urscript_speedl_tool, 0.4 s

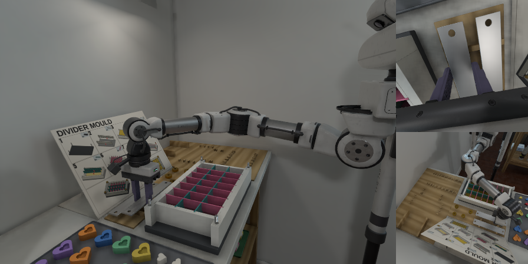R -181 361 607, 0 100 0, -91 0 43, 35. Base. Camera 397, -1 24 97, 100 3 0

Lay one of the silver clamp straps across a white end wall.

speedl(in_tool([-0.003, -0.001, -0.139, 0.00, 0.00, 0.00]), a=5)
rq_move(255)
set_base([0.000, 0.000, 0.000])
